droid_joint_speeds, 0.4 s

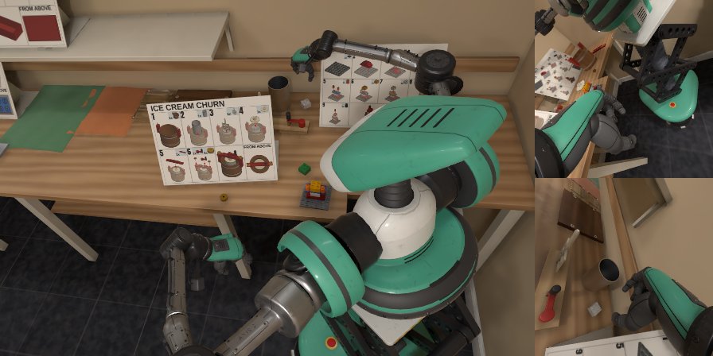R joints 108 44 -98 71 73 -52 21, 718 -279 186, 12 -15 -98, 98 19 9, 29, tips 15 16 124, 15 77 125, 6 43 74, -10 40 66, -22 40 59. L joints 60 110 -61 129 133 -74 -94, 275 316 121, 0 0 -100, 26 97 0, 29, tips 15 -16 124, 15 -77 125, 6 -43 74, -10 -40 66, -22 -39 59. Torso joints 204. Base. Camera -188 397 1076, 54 -27 -79, -58 -81 -12

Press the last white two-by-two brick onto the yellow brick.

[-0.23, -0.39, -0.25, -0.42, -0.57, -0.02, 0.95, 0.70, 0.000, 0.000, 0.000, 0.000, 0.000, 0.000, 0.000, 0.000, 0.000, 0.000, 0.000, 0.000, 0.000, 0.000, 0.000, -0.01, -0.01, 0.00, 0.00, -0.01, 0.01, 0.00, 0.69, 0.000, 0.000, 0.000, 0.000, 0.000, 0.000, 0.000, 0.000, 0.000, 0.000, 0.000, 0.000, 0.000, 0.000, 0.000, 0.002, 0.000, 0.000, 0.000]
